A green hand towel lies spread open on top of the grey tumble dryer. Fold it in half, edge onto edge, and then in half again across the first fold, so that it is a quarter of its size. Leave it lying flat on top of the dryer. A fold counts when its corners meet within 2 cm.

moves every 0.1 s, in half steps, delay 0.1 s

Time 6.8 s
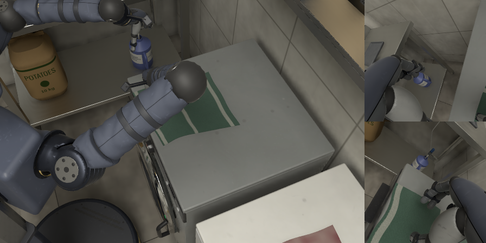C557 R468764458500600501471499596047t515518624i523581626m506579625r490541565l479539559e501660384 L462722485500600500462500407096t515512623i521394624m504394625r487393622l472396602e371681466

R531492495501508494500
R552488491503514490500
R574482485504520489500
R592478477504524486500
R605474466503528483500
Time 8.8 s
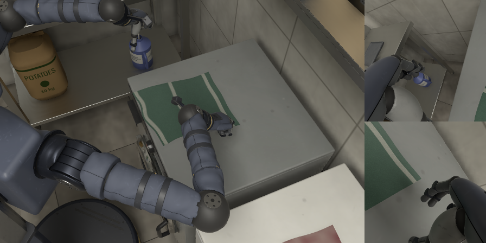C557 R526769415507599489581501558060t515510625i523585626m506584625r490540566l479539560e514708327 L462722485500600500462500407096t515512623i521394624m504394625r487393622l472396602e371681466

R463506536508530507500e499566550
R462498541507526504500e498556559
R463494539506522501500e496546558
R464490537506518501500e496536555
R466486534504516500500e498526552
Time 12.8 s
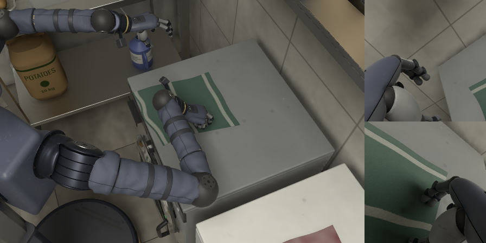C557 R508780434501600500597499523061t515509624i523585626m506584625r490540566l479539560e511734351 L478731491539591516416542465060t515491624i524416626m506415625r490460566l478461559e358697474

L504502493494498499500
Ri500500499 L507504488488498497500
Rt501501501 L510504483482500494500
Re500500500 L511504477478500494500e505500499
Rm500501501 L514504471471498495500e506496497
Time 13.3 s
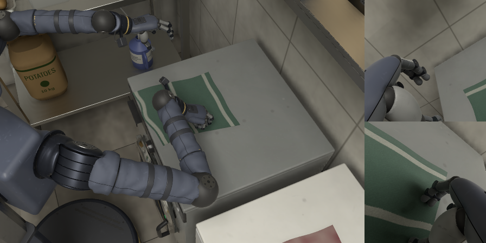C557 R508780434501600500597499523061t515509624i523584625m507584625r490540566l479539560e511734351 L479731488541591509418541461060t515491624i524416626m506415625r490460566l478461559e358698473

Re500496500 L517502466465496493500e509498496
Ri500500501e502500501 L519502463461496491500e509502496
Re502502501 L519500460455494490500e509504496
L522494458450494490500e511504497
Rt502501500 L524492454446494489500e514504496
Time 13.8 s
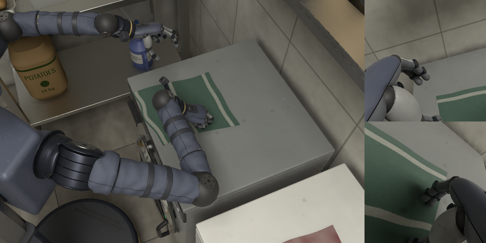C557 R508779434501600500597499523060t515509625i524585626m507584625r490540566l479539560e511733352 L484731477549585479422531445060t515491624i524416626m506415625r490460566l478461559e361698473

L525488452440492488500e514504496
L526482455434488490500e515506495
L529476459432488490500e517504494
Rm499501500 L531472463427486490500e516504493
L532468470424484491500e518504492
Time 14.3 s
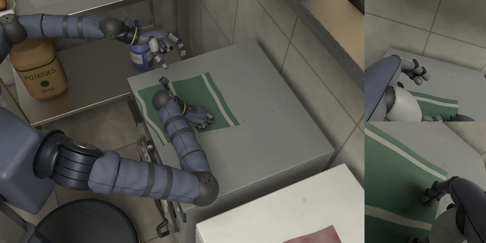C557 R508779434501600500597499523060t515509624i523585626m507584625r490540566l479539560e511733351 L490727464559560445429505430060t515491624i524416626m506415625r490460566l478461559e365699471

L530466476420482490500e518506492
L530464485417480491500e518506492
L530464492414480492500e519510490
L531468502413478494500e518508489
L530474513411476494500e522504490
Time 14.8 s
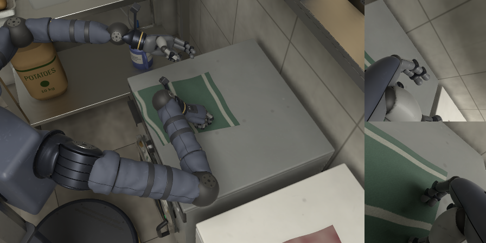C557 R508779434501600500597499523060t515509624i523585626m506585625r490540566l479539560e511733351 L500714457574498433440452436060t515491624i524416626m506415625r490460566l478461559e370701469

L528480519408476495500e520506489
L527486529407474497500e523506488
L525496533406474498500
Rm501500501 L522508538405474500500
L520518537404472502500
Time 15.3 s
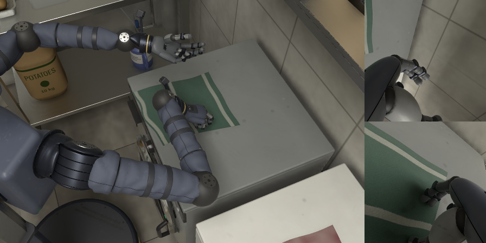C557 R508780434501600500597499523060t515509624i523585626m506585625r490540566l479539560e511733351 L508707465585452477448416483060t515491624i524416626m506415625r490460566l478461559e376703465

L517530538404470502500
L513540533406470503500e520508486
L509550528407470504500
L504558521409470505500
L500572521416468509500
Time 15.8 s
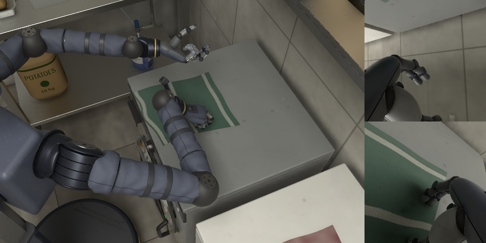C557 R508779433501600500597499523060t515509624i523585626m507584626r490540566l479539560e511733351 L512716477582463544445429543060t515491624i524416626m506415625r490460566l478461559e381704461

L486604531437466517500e514534487
L470630540453466526500e502560489
Rm500501500 L462612541440462520500e500544493
L464570537422452508500e503512495
Rm500501500 L467546525417446500500e506496497
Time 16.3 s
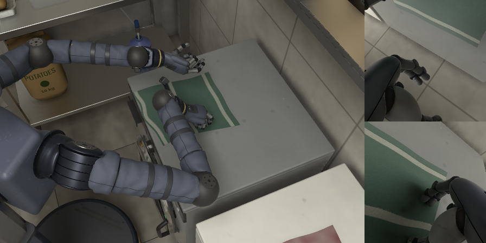C557 R508779434501600500597499523060t515509624i523585626m507584625r490540566l479539560e511733351 L506746487562514577434455561060t515491624i524416626m506415625r490460566l478461559e383713458

Rt501501500 L469540514418446498500e508496498
L471536506422446499500e505496496
L473532498428450500500e505496496
L476526490433452500500e504492498
L478522487439454501500e502496497
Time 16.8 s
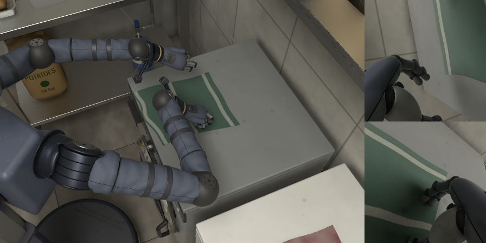C557 R508780434501600500597499523060t515509624i523585626m506584625r490540566l479539560e511733351 L495759490524572565407496538060t515491624i524416626m506415625r490460566l478461559e385712457

L483516485444460500500e504498498
L487514483449464500500e502500497
L487510483457466503500e504496498
L488508484461470503500e501496498
Rm499500500 L492504486467474501500e503498499
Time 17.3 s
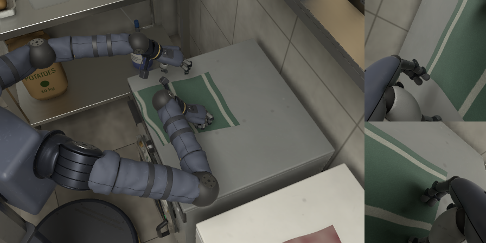C557 R508780434501600500597499523060t515509624i523585626m506585625r490540566l479539560e511733351 L490764483505596526400506499060t515491624i524416626m506415625r490460566l478461559e386712457

L494504487473478503500e504498498
Rt500501501 L495502488477484503500
L497500494483488502500
L498502496490492501500
Rm500500501
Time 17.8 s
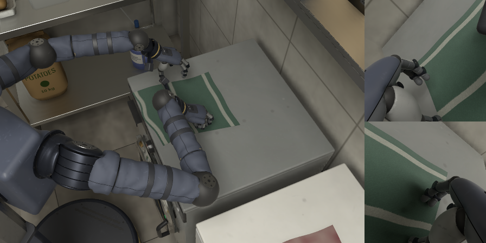C557 R508779434501600500597499523060t515510625i523585626m506585625r490540566l479539560e511733352 L488765479501600502402501479060t515491624i524416626m506415625r490460566l478461559e386711456

Rm501500501
Rt501500500 L502500501500500500500
hold
Rt501500499
L500514500
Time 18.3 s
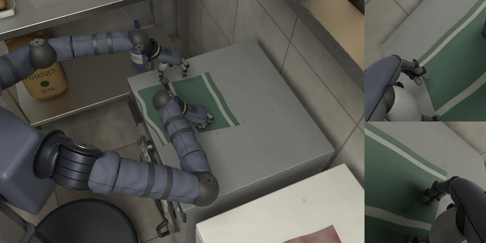C557 R508779434501600500597499523060t515509625i523585626m506584626r490540566l479539560e511733351 L488765479501600500403501478060t515491624i524416626m506415625r490460566l478461559e386711456

L500542500
Rt500501500m500501500 L502560501
L502558501
L500544500
L500530500
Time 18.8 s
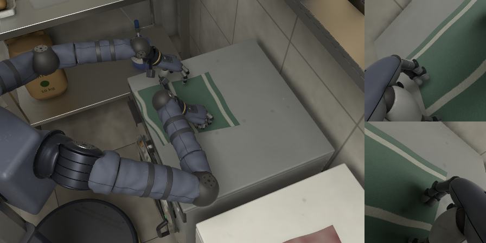C557 R508780434501600500597499523061t515509624i523585626m506584625r490540566l479539560e511733352 L488776479501600500403501478060t515491624i524416626m506415625r490460566l478461559e388717454

L502518501
L502508501
Lt500499500
R500506500 Lm501500500
Lt500498500
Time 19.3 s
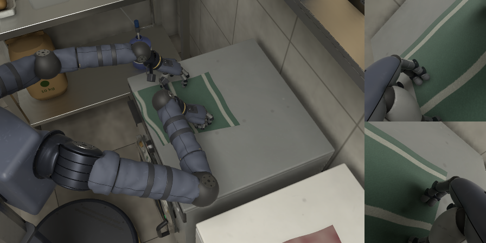C557 R508780434501600501597499523060t515509624i523585626m506585625r490540566l479539560e511733352 L488779479501600501403501478061t515492624i524416626m506416625r490460566l478461559e388719452

Rt500506500i500496500m500495500 Lt500494500i500504500m500505500
R500504500t500505500 L500504500
R500502500 Li500504500
Rt500505500i500496500m500495500 Lt500495500i500505500m500505500
Ri500495500m500495500 Lt500495500i500505500m500505500
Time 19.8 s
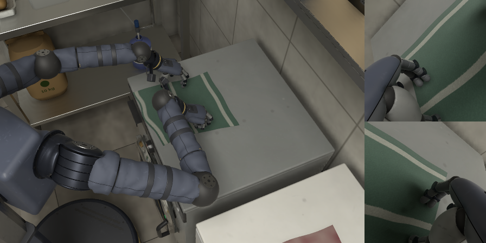C557 R508779433501600500597499523055t515512624i523581626m506582625r490540566l479539560e511733352 L488779479501600501403501478054t515489624i524419626m506420625r490460566l478461559e388719452

Rm500495500 Li500505500m500505500
Rt500505500i500494500m500495500 Lt500495500i500506500m500505500
Ri500494500m500495500 Li500506500m500505500
Rt500505500i500494500m500495500 Lt500495500i500506500m500505500
Rt500505500i500493500m500495500 Li500507499m500505500
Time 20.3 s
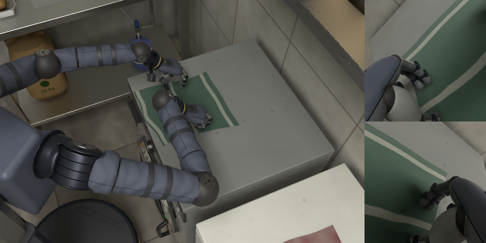C557 R508779433501600500597499523046t515514624i524574626m506576625r490540566l479539560e511733351 L488779479501600501403501478045t514486624i524425626m506426625r490460566l478461559e388719452

Rt500505500i500493500m500495500 Lt501495500i500507499m500505500
Rt500505500i500493500m500494500 Lt501495500i500507499m500505500
Rt500505500i500492499m500494500 Lt501495500i500505500m500505500
Rt500506500i500492499m500494500 Lt501494500i500504500m500505500
Rt500506499i500492499m500494499 Lt500494500i500504501m500505500
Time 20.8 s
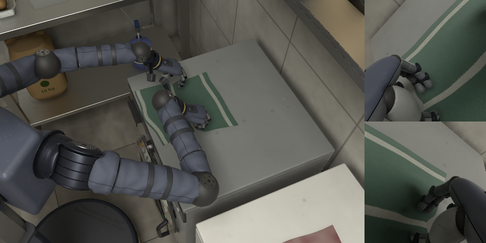C557 R508779433501600500597499523035t515518625i524567626m506570626r490540566l479539560e511733351 L488779479501600501403501478035t515483625i524433625m506432625r490460566l478461559e388719452

Rt500507500i500494500m500494500 Lt500493500i500504500m500505500
Rt500506500i500495500m500494500 Lt500493500i500505500m500506500
Rt500506500i500495500m500495500 Lt500493500i500506500m500506500
Rt500508500i500494500m500494500 Lt501493500i499506500m500506500
Rt500508499i500494499m500494499 Lt501492499i499506499m500506499
